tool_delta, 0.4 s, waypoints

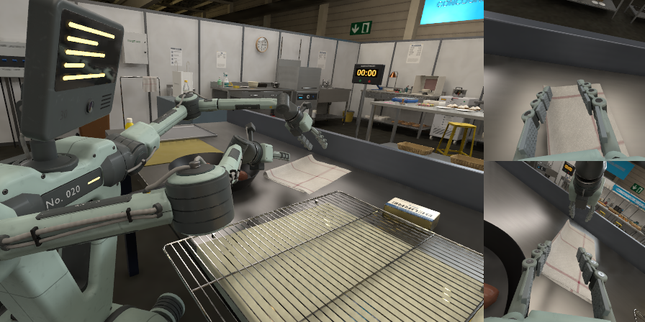R 130 278 872, 56 31 77, 83 -26 -49, 54. L 309 275 1061, 65 67 35, 67 -31 -67, 54. Camera 1268, 2 32 95, 100 -5 0

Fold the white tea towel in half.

R509502481 L503503485493483531540
